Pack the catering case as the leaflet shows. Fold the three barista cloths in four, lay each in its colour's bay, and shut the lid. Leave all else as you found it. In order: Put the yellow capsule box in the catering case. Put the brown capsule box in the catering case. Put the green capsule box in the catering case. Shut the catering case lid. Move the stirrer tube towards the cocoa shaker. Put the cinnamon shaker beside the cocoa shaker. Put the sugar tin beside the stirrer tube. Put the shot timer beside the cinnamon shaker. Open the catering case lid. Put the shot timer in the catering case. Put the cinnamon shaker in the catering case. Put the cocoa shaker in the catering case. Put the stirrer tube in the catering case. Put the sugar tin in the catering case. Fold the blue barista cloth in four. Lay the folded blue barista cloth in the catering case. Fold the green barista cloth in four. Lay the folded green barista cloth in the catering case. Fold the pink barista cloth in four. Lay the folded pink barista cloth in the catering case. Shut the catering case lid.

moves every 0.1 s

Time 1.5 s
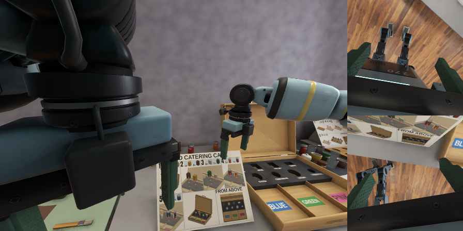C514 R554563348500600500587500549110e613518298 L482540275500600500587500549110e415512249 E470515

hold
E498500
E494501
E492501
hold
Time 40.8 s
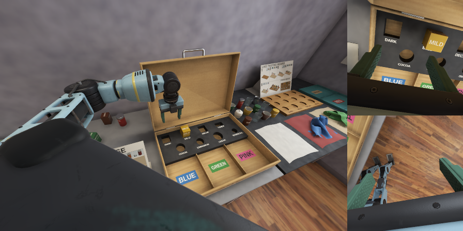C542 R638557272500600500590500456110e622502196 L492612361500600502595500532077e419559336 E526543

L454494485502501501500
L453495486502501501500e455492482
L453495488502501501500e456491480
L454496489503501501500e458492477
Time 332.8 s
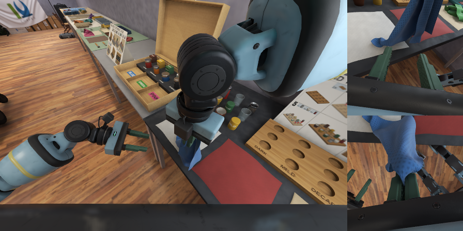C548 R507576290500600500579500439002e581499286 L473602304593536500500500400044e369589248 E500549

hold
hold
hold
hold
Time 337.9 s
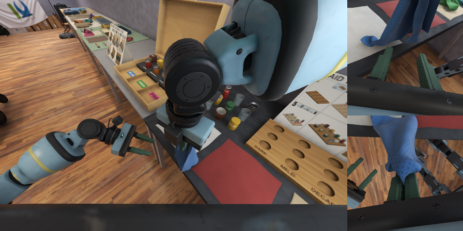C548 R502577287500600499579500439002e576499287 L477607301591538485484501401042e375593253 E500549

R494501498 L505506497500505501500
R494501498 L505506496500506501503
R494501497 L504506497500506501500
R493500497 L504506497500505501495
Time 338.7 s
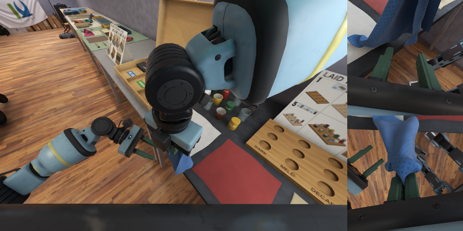C548 R497577285500600499579500439002e570499288 L481613299587540472469500405040e381595258 E500549

R499500499 L501501500500501500500
L500500500
hold
hold
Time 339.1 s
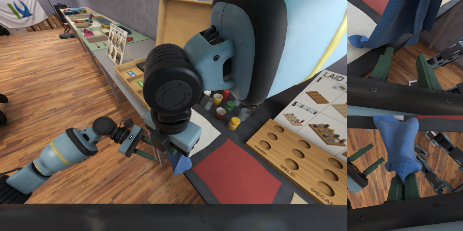C548 R496577285500600499579500439002e570499288 L481613298586541470467500406040e381595259 E500549

hold
hold
hold
hold
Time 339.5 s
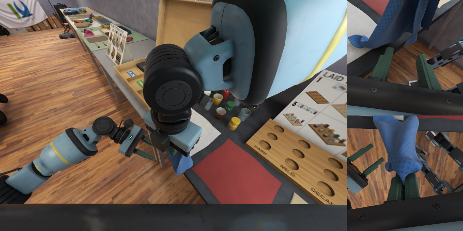C548 R496577285500600499579500439002e570499288 L481613298586541470467500405040e381595258 E500549

hold
hold
hold
hold
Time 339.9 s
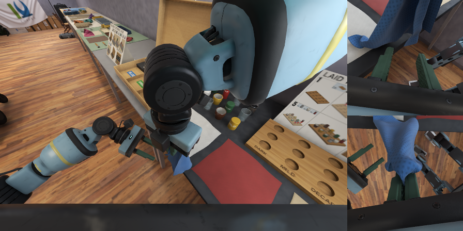C548 R496577285500600499579500439002e570499288 L481613298586541470467500405040e381595258 E500549

hold
hold
hold
hold
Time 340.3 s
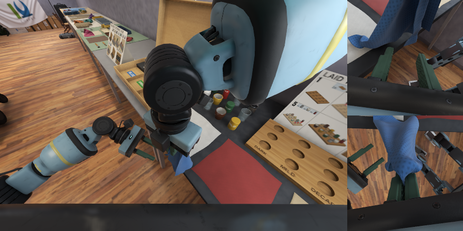C548 R496577285500600499579500439002e570499288 L481613298586541470467500405040e381595258 E500549

hold
hold
hold
L506502497500504500500
L513505493500508500500
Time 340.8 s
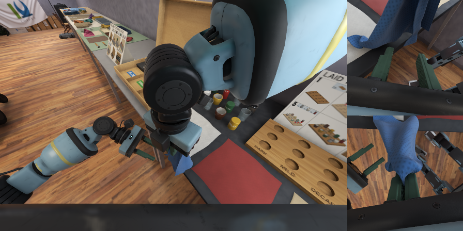C548 R496577285500600499579500439002e570499288 L482614298586541468465500406040e382596259 E500549

L516506493500510500500
L514506493500510500500
L513507493501510500500
L514507493501509500500
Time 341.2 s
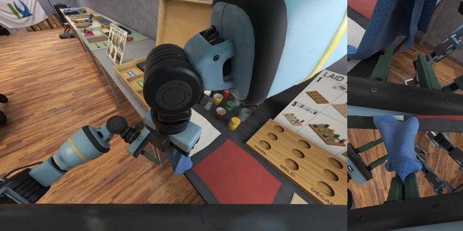C548 R496577285500600499579500439002e570499288 L488616295580540456451500413040e390598265 E500549

L514507492500507501500
L514507492500504501500
L513506492500502500500
L512507492
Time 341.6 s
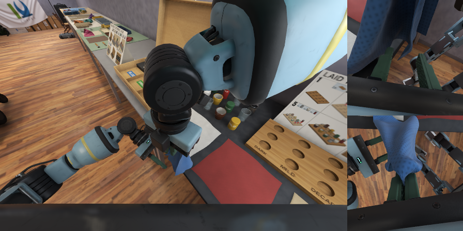C548 R496577285500600499579500439002e570499288 L494619291576541450445500416040e395601267 E500549

L513507492
L514506492
L509504494
hold
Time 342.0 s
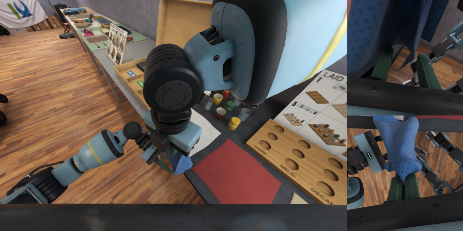C548 R496577285500600499579500439002e570499288 L499622288576541450445500417040e398603266 E500549

hold
hold
hold
L500500500500500500460
hold
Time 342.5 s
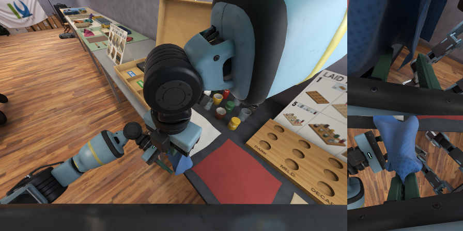C548 R496577285500600499579500439002e570499288 L499622288576541450445500417033e398603266 E500549

hold
hold
hold
hold
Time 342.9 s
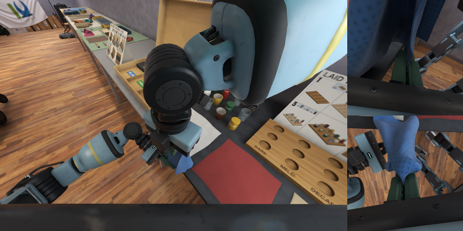C548 R496577285500600499579500439002e570499288 L499622288576541450445500417002e398603266 E500549

hold
hold
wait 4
R504497506500492500500 L499493503501496503500
R508494512500484500500 L499487505502491506500
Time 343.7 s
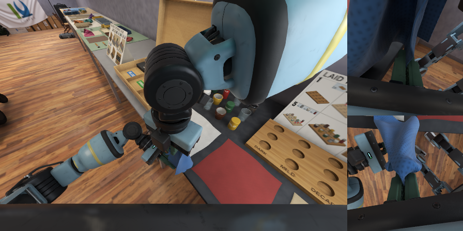C548 R497577286500600499582500443002e571499288 L499621288577542452447500415002e397602267 E500549

R510494515500482500500 L498486506502489507500e485488503
R510494515500482500500 L496487505502490507500
R510494514501482500500e512504500 L495486506502490507500
R510495513501482500500e511503499 L497485506502490507500
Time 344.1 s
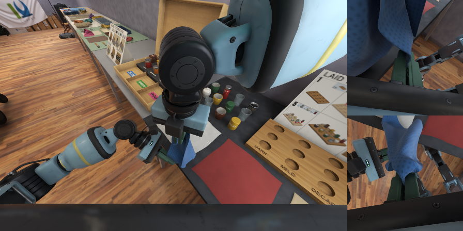C548 R501574292500600500595500467002e577502289 L498615291578552466461498408002e391597268 E500549

R511495513500482500500 L497485506502490507500
R511495514500482499500 L497486505502489507500
R510493514500482500500 L497485505503489507500
R510494514500482500500 L496485505503490507500
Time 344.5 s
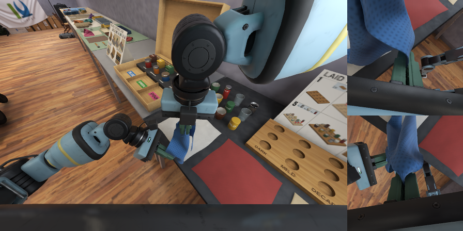C548 R506571298500600500600500494002e582505289 L497608293576562481477498403002e388592270 E500549

R511494514500482500500 L496486506502490507500
R511494514500482500500 L496486506502490507500
R510494514500482500500 L496486506502490508500
R510494514501481500500e507503499 L497485505502490508500
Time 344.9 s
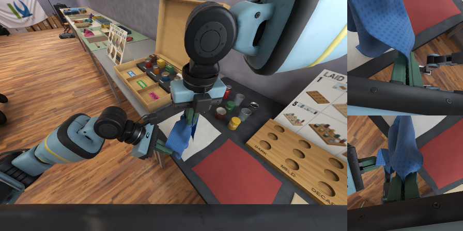C548 R510569303500600499598500519002e587509290 L495602295572569492490499400002e387587274 E500549

R510493514501482500500e507502499 L498485503500490508500
R510494514500482500500e506504499 L498485503498491509500
R508496513500482500500 L498485503497491509500
R508498511501482501500 L498484502497491509500
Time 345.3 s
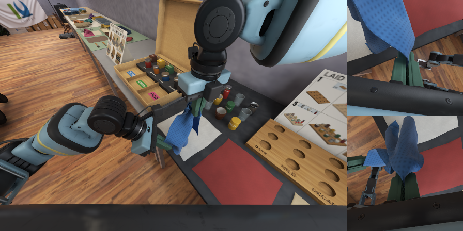C548 R515566310500600500588500548002e589510289 L494594297561579502507497400002e391581280 E500549

R506496510502482502500 L499482502497491509500
R506498508501482502500 L500485501496492509500
R506498508501482502500 L499485501497492509500
R506499509501482502500 L499485501497491509500
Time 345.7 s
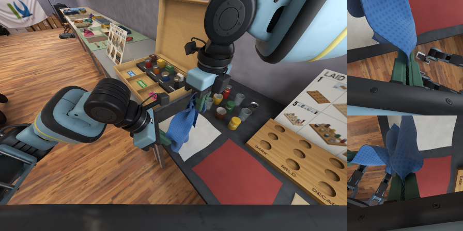C548 R518565314496600501571502570002e593513289 L493587297549587506520495402002e397573288 E500549

R505499509501482502500e507504499 L499485501497491508500
R506499509501482502500 L499484501497491509500
R506499509502482502500 L499484500497491509500
R506500509501482502500 L499485500497491509500
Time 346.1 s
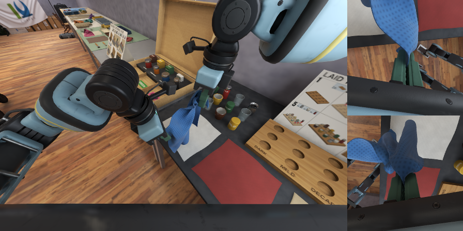C548 R520565318493600501549502587002e596517289 L493581298536593507534494406002e404565294 E500549

R505498508501482502500 L498483501497492509500e512470512
R505499508501482502500 L498483500497492509500e509463510
R506499508501482502500 L499483500497491509500e509462508
R506499508501482502500 L500484500497491508500e509462505
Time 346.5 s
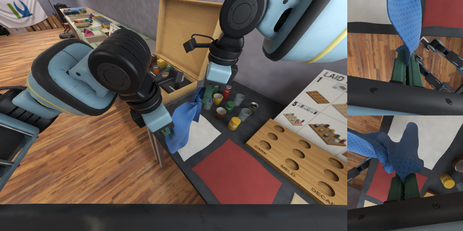C548 R523564322490599500524502597002e598520289 L492573298522597507547496412002e409550299 E500549

R506500508501482502500 L499484500497491508500e509463503
R505499508502482503500 L498483500497492509500e510463502
R505499507502482503500 L498483500497492509500e511464500
R505498507501483502500 L499484501497492508500e510467498
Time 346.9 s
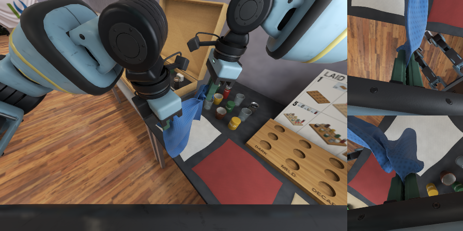C548 R525564325486599499496501600002e600523289 L491566298508600504558499419002e413534299 E500549

R503498505501489501500 L500490501498494505500e506479498
hold
hold
L500500500
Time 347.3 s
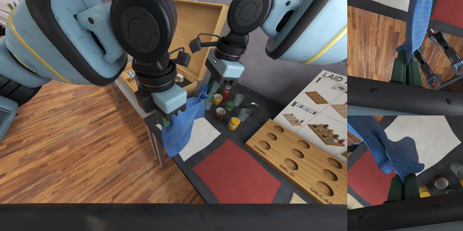C548 R526565327485599498486500599002e600524289 L491565299504600503563500422002e415530299 E500549

L500499500
hold
hold
hold
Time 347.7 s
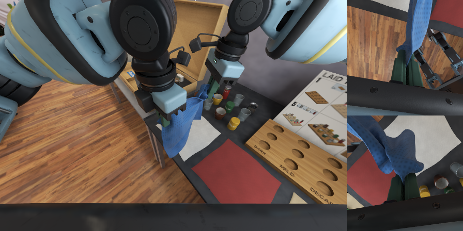C548 R526565327485599498486500599002e600524289 L491565299504600503563500422002e415530299 E500549

hold
hold
hold
hold
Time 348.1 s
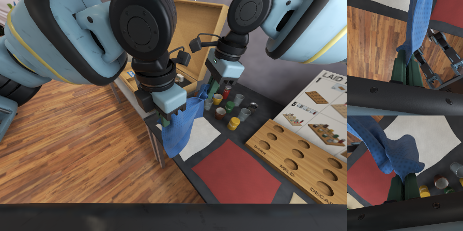C548 R526565327485599498486500599002e600524289 L491565299504600503563500422002e415530299 E500549

hold
hold
hold
hold
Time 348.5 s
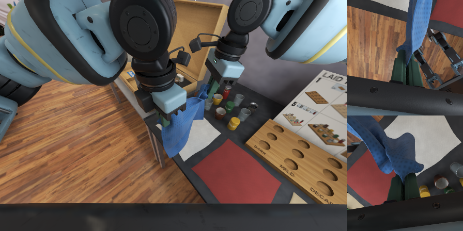C548 R526565327485599498487500599002e600524289 L491565299504600503563500422002e415530299 E500549

hold
hold
hold
hold
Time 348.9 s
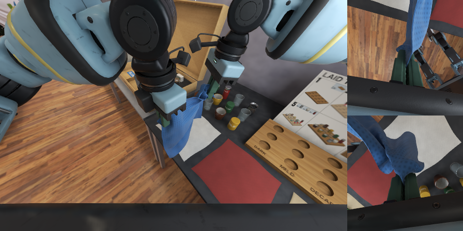C548 R526565327485599498487500599002e600524289 L491565299504600503563500422002e415530299 E500549

hold
hold
hold
hold
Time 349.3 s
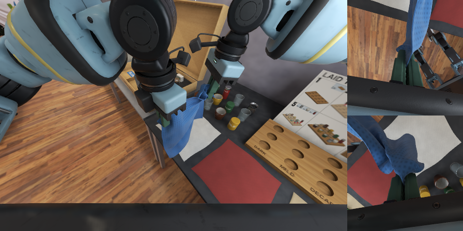C548 R526565327485599498486500599002e600524289 L491565299504600503563500422002e415530299 E500549

hold
hold
hold
hold
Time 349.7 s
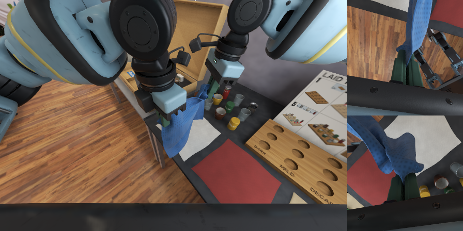C548 R526565327485599498486500599002e600524289 L491565299504600503563500422002e415530299 E500549

hold
hold
hold
hold
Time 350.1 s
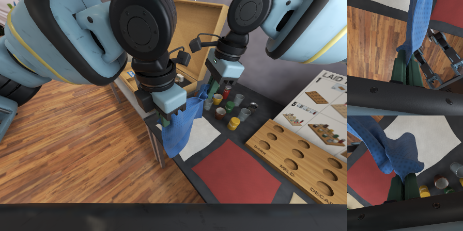C548 R526565327485599498486500599002e600524289 L491565299504600503563500422002e415530299 E500549

hold
hold
R501500501500498500509
R503500502500495499500
R504500503500493499500
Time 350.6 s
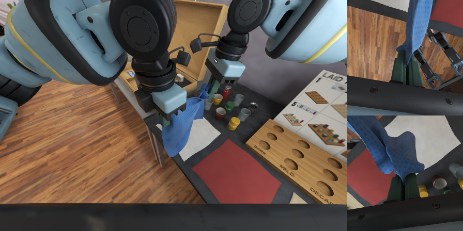C548 R527565327486599498483500599003e600524290 L491565299504600503563500422002e415530299 E500549

R504500503500493499500
R505500503500493499500
R505500503500493499500
R505500503501492499500
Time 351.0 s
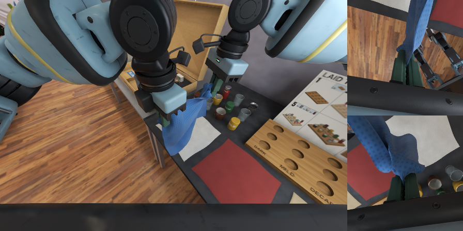C548 R529565328488599496471500596003e600525290 L491565299504600503563500422002e415530299 E500549

R505499503501492499500
R505499504500493499500
R504500504500493499500
R504501503500492499500
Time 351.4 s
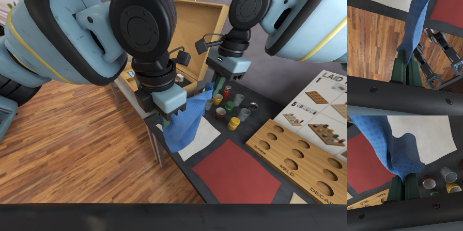C548 R531564330489599495460500591003e599525290 L491565299504600503563500422002e415530299 E500549

R504501503501492499500
R505500503501493499500
R505500503500493499500
R503500502500495499500
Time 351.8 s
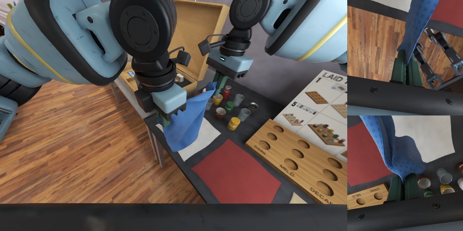C548 R533565331491599495450500587003e599526290 L491565299504600503563500422002e415530299 E500549

hold
hold
R500500500
hold
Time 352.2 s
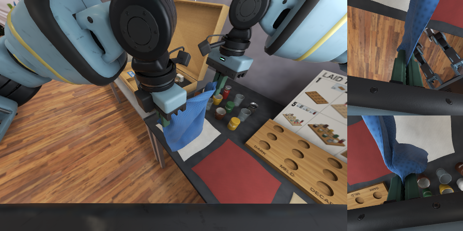C548 R533565331492600495449500586003e599526290 L491565299504600503563500422002e415530299 E500549

hold
hold
hold
hold
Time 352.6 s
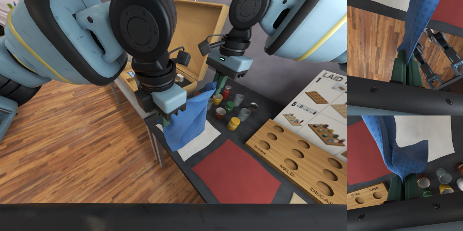C548 R533565331492600495449500586003e599526290 L491565299504600503563500422002e415530299 E500549

hold
hold
hold
hold
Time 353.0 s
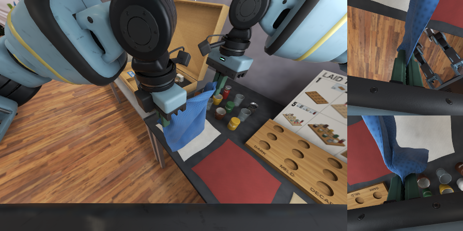C548 R533565331492600495449500586003e599526290 L491565299504600503563500422002e415530299 E500549

hold
hold
hold
hold
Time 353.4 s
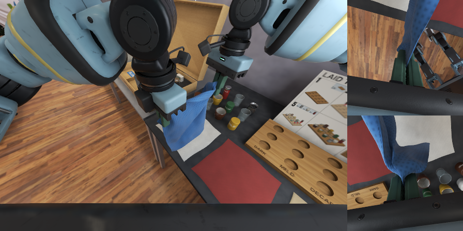C548 R533565331492600495449500586003e599526290 L491565299504600503563500422002e415530299 E500549

R501500501
R503500502
R504500503
R503500503
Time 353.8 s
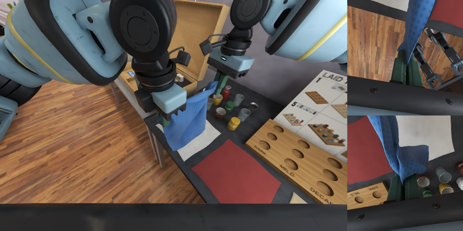C548 R534565332492600495449500586003e599526290 L491565299504600503563500422002e415530299 E500549

R503499503
R504499503
R504499503
R504500503
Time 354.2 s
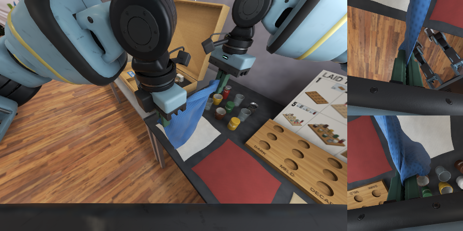C548 R536564334492600495449500586003e600526290 L491565299504600503563500422002e415530299 E500549

R504501503
R504501503
R503500502
R502500501500500500509
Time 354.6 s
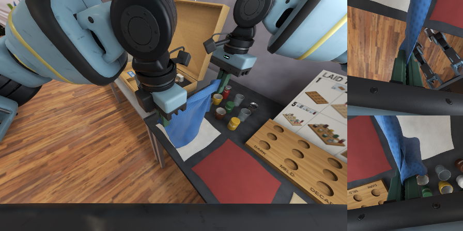C548 R537564334492600495449500586003e600526290 L492565299504600503563500422002e415530299 E500549

hold
R501500501
hold
hold
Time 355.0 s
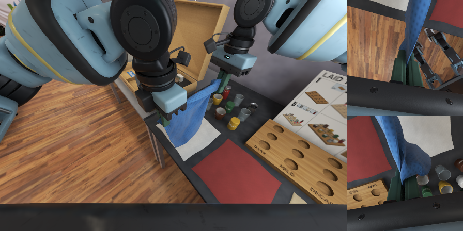C548 R537564334492599495449500586003e600526290 L492565299504600503563500422002e415530299 E500549

hold
hold
hold
hold
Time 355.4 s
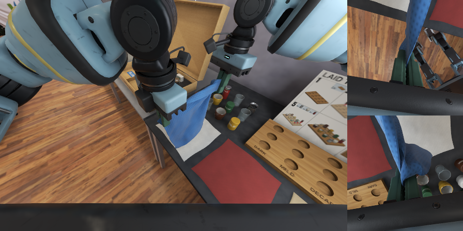C548 R537565334492599495449500586003e600526290 L492565299504600503563500422002e415530299 E500549

hold
hold
hold
hold
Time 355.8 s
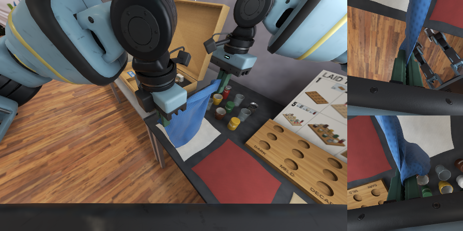C548 R537565334492599495449500586003e600526290 L492565299504600503563500422002e415530299 E500549

hold
hold
hold
hold
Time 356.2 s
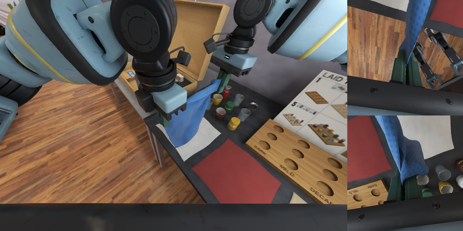C548 R537565334492599495449500586003e600526290 L492565299504600503563500422002e415530299 E500549

hold
hold
hold
hold
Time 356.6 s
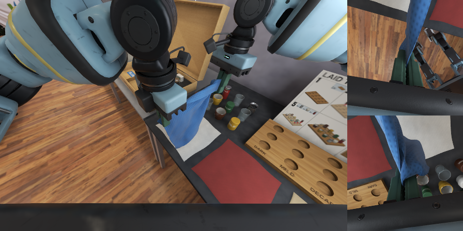C548 R537565334492599495449500586003e600526290 L492565299504600503563500422002e415530299 E500549

hold
hold
hold
hold
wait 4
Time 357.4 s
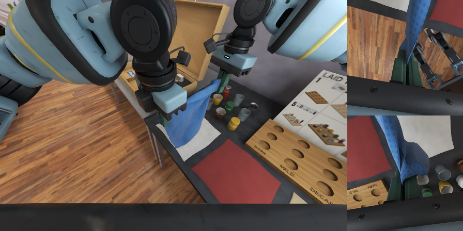C548 R537565334492599495449500586003e600526290 L492565299504600503563500422002e415530299 E500549

R493501509502499501490 L492500509501500501500e491494497
R485503519504498502500e485498508 L484499518e484489495
R480503522505498502500e482496508 L480499522501500501500e483493494
R479501522505498502500 L480498521501500501500e486497495
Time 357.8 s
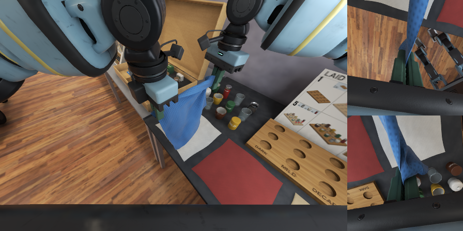C548 R531564340489599499447495585002e595524292 L486563305502600504562502422002e410525297 E500549

R480504521505498502500 L482500520501500502500e487501497
R480503521505498502500 L482500521501500502500e489499496
R480503521505498502500 L482501522501500502500e489495495
R480503521505498502500 L482500522e490491494
